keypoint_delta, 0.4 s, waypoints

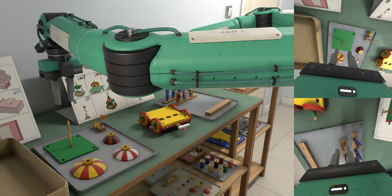R 140 358 1138, -1 100 0, -77 -1 64, 24. L -245 266 747, 0 100 0, 74 0 68, 30. Base. Camera 436, 0 33 94, 100 0 0

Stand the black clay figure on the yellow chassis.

R501528501 L500500500 B500500500
